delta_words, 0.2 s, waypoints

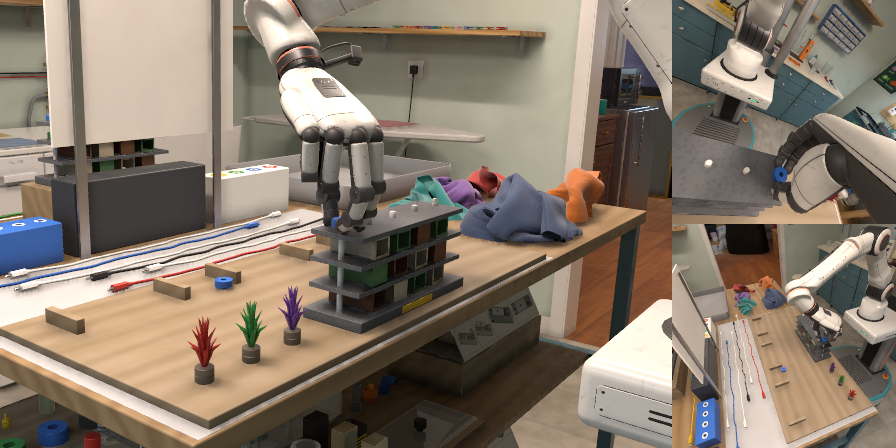R 17 221 994, 1 100 1, 54 0 -84, 21, tips 18 41 177, 33 84 177, 9 83 178, -14 61 80, -31 59 73. Base. Camera 1233, 1 23 97, 100 -3 0

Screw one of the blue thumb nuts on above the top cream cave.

R left 1 down 1 away 2 tipnear 1 tipleft 1 open 4t502498500i500502500m500502500r500500499l501499501 B500500500
